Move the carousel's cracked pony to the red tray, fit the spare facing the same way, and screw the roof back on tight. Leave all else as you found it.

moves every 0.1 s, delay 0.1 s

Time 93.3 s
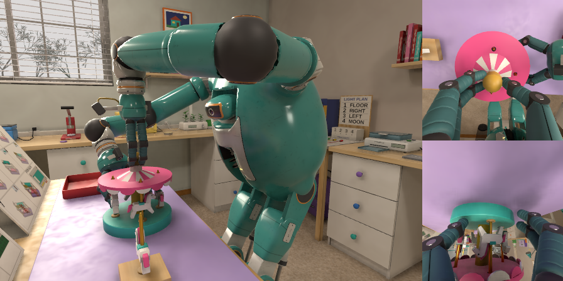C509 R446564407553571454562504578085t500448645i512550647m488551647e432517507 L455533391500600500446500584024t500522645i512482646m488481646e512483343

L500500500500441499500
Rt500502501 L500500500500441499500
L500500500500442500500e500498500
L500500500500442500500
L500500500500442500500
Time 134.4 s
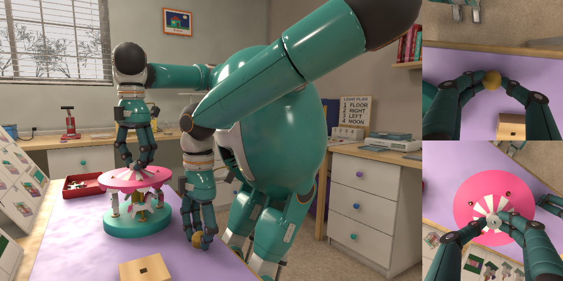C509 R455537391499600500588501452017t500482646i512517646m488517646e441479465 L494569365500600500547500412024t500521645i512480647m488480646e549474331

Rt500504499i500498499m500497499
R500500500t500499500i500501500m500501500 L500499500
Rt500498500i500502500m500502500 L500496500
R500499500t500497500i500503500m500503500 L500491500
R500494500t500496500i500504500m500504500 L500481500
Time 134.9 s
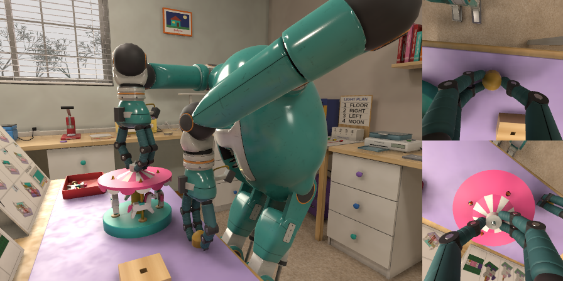C509 R455537391499600500588501452021t500480646i512518646m488519646e441480465 L494568365500600500547500412024t500521645i512480647m488480646e549473331

R500488501t500496500i500504500m500504500 L500472500
R498482503499497500500t500489499i500512500m500511500e497487503 L500465500
R496480506499492501500t500482499i500519500m500518500 L500462500
R491485513497482501500t500476499i500525500m500525500 L500460500
R487493519495473501500t500479500i500522500m500521500 L500460500
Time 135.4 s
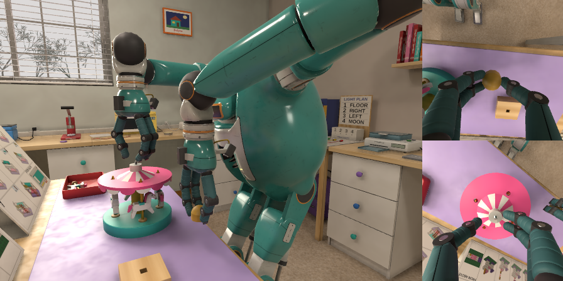C509 R454530393498600499590501456043t500469646i512529646m488529647e440475466 L494552365500600500548500412024t500521645i512480647m488480646e555466332

R483498523495468501500t500486500m500514500 L498458501
R483499524495467500500 L495459502
R483500524494467499500 L488464506
R483500524494466499500e482504537 L478470512
R482500524495466498500 L467477518e461496501
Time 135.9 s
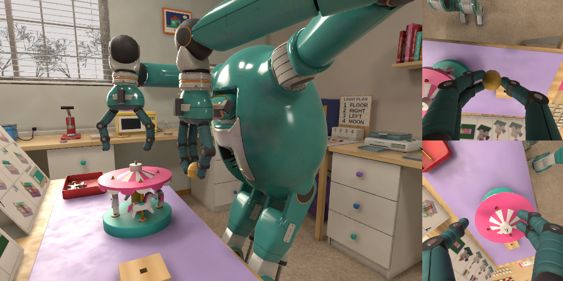C509 R446528404501599488599500512085t500449645i512551646m488550647e429477484 L491531366499600500548500412024t500521645i512480646m488480646e557459333

R482500524495466497500 L460483521500499499500
R483500523495467496500 L458490522500498500500
R484502521494470495500 L458497523500498500500
R488507514490476491500 L457499523500498500500
R492515508486483485500 L457500523500498500500
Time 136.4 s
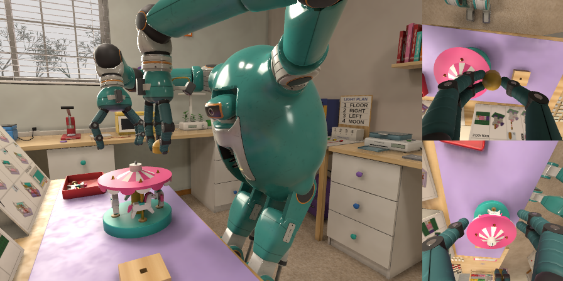C509 R437528417518597481571500570085t500448645i512551646m488551647e423483504 L469523379501600500550500413024t500521645i512480646m488480646e527460338

R495524501483491480500 L460501522500498501500
R498529495481497477500 L466501519500498501500
R504532492484500481500 L478500511e478499512
R507532492489501487500 L490500505
R509530492495500493500
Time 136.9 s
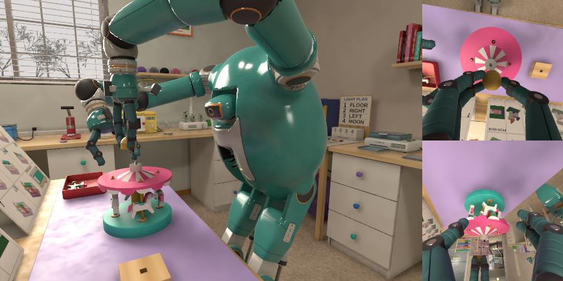C509 R436541416550577460562500578085t500448645i512551646m488551647e425502512 L452523388501600500552500415024t500521645i512480646m488480646e512461344

R509526492498500498500e506514495 L500500500
R506519495e503506497
R503510498
hold
hold
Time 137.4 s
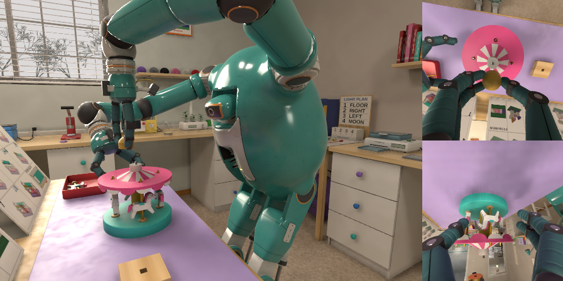C509 R440552413554572456562500578085t500448645i512551646m488551647e428510511 L451523388500600500552500415024t500521645i512480646m488480646e512461345

hold
R502502498 L503503501
R504506496 L506507503
R507511493 L508512505
R508514491500499500500 L509515505
R509515491 L507515503
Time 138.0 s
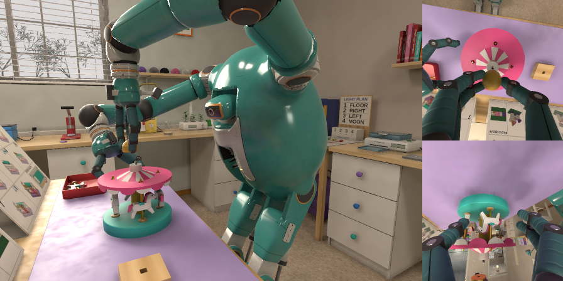C509 R442555411554572456563500578085t500448645i512551646m488551647e429511509 L453526389500600500552500415024t500521645i512480646m488480646e512462344

R508513493 L503513501
R506511495 L501510501
R503509497 L500507501
R503508498 L500504500
R502506498
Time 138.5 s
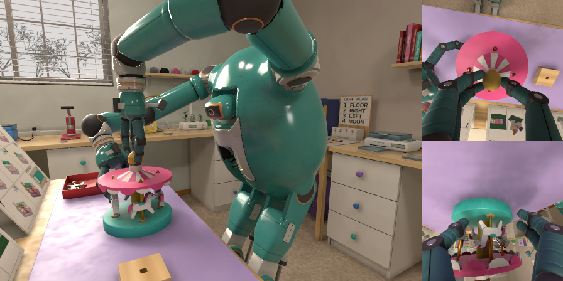C509 R445561408555572457562500579085t500448645i512551646m488551647e431515506 L455532390500600500552500415024t500521645i512480646m488480646e512465343

R501504499
hold
R500501500
hold
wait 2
R500503500 L500501500t500477490i500519493m500517494
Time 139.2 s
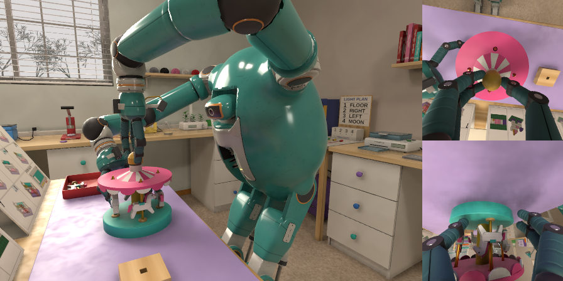C509 R446563407555572457562500579085t500448645i512551646m488551647e431516505 L455532390500600500552500415024t500521645i512480646m488480646e512465343

R500505500 L500501500500504500500t500475489i500520493m500519493
R500507500 L500501500500524500500
R500509500 L500501500500546500500
R500509501 L500501500500557500500e499501500
L500501500500559500500
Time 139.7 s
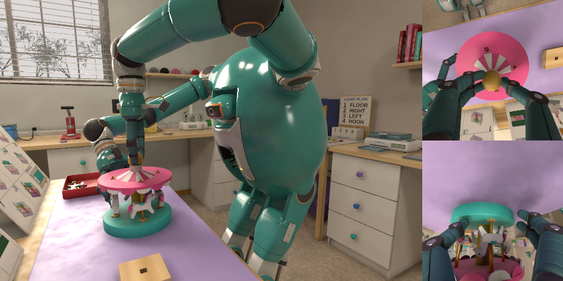C509 R446564407554571455562503578084t500450645i512551646m488551647e432516506 L455532390500600500509500400023t500521645i512480646m488481646e512466343

Rt500498501 L500501500500559500500
Rt500498501 L500501500500559501500
Rt500497501 L501501500500560501500
L501501499500560500500e500501500
L501501499499559500500
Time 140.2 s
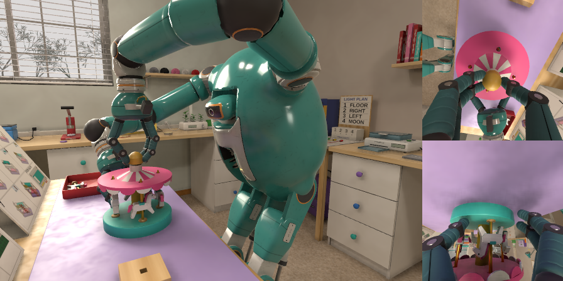C509 R446564407554571454562504579084t500449646i512551646m488551647e432517506 L455532390500600500415500447023t500521645i512480646m488481646e512468343

Rt500497500 L501501499499559500500
L501501499500559500500
L501501498500559500500e501501499
Rt500497500 L501501498500559500500
L500501498500559500500
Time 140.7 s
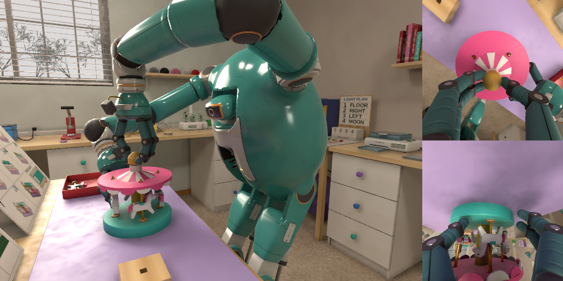C509 R446564407554571454562504579085t500448645i512551646m488551647e432517506 L455533391500600500415500552023t500521645i512481646m488481646e512468343

R500508500t500497500 L500501498500560500500
L500501498500559501500e502500499
L500501498500559501500
L500501498500559500500
L499501498500559500500
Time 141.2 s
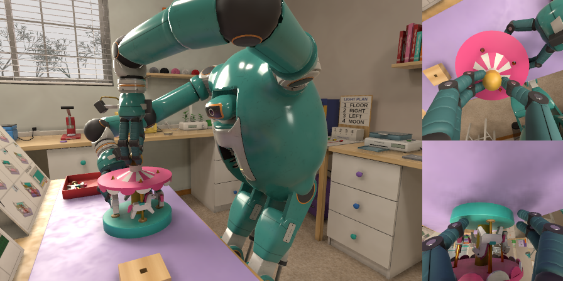C509 R446564407554571454562504579085t500448645i512551646m488551647e432517506 L455533391500600499508501600023t500521645i512480646m488481646e512469343

Rt500496501 L499501498501559500500
L499501498501559500500e501500500
L499501498500559500500
L499501499500560501500
L499501499500560500500
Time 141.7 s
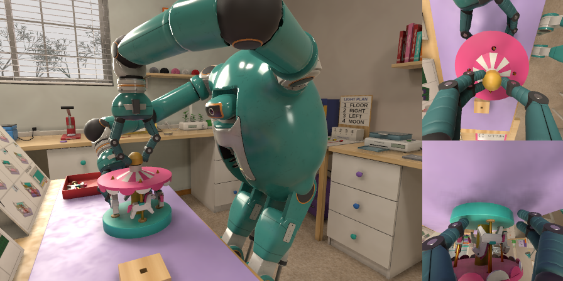C509 R446564407554571454562504578085t500448646i512551646m488551647e432517506 L455533390500600500593500537023t500521645i512480646m488481646e512471343

Rt500496500 L499501499500559500500
L499501500500555500500t500481492i500515495m500514495e499500500
L499501500500537500500t500493498i500505499m500505499
L499501500500513500500t500501500i500499500m500499500
L499501500501481499500t500502500i500498500m500498500
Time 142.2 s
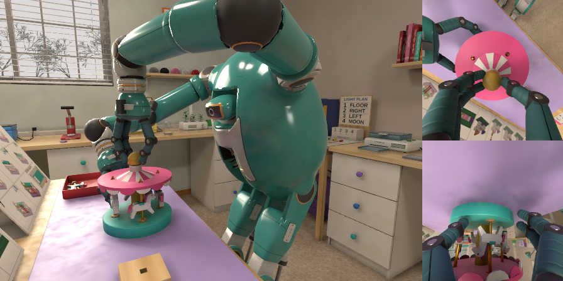C509 R446564407553571454562504578085t500448646i512551646m488551647e432517506 L455533390499600499588500452025t500522645i512480647m488480646e512472343

L499501500501454499500t500503500i500497500m500497500
L499501500500442499500t500503500i500496500m500496500
Rt500496499 L500501499500441500500t500505500i500494500m500494500e501496500
L500501499500441500500t500503500
L499500499500441500500i500497500m500497500
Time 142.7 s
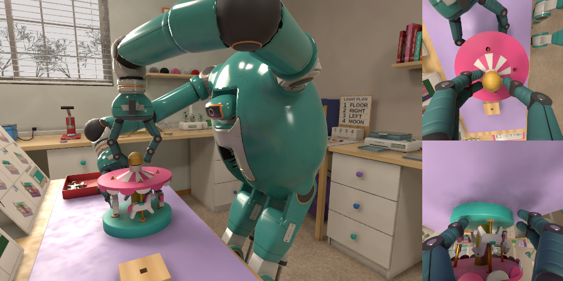C509 R446564407554571454562504578085t500448645i512551646m488551647e432517506 L455533390500600500593500538036t500527646i512475647m488475647e512471343

Rt500496500 L499501499500441499500
L499500499500440499500e499496501
L499500499500440500500
L499500499500441500500
Rt500496501 L500501499500441500500
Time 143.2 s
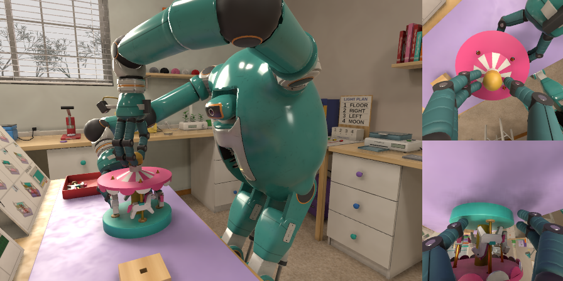C509 R446564407554571455562504579086t500448645i512551646m488551647e432517506 L455533390500600500507500600039t500528646i512473647m488473647e512470343

L499501499500441499500
L499501499500441499500e499496501
L499501500500441500500
L499500500500441500500
L500501499500441500500
